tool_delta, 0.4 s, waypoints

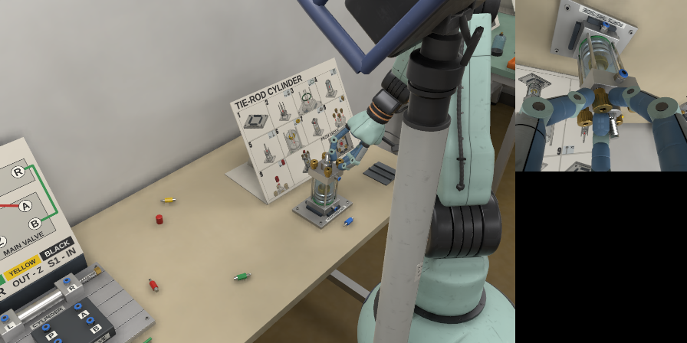R 212 752 1029, -48 88 0, -69 -37 -62, 18, tips 0 -16 147, 15 8 147, -16 9 147. Base. Camera 916, 0 61 79, 100 0 0

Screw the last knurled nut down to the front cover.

R500500501500500502484t500506497i494496496m506496496 B500500500
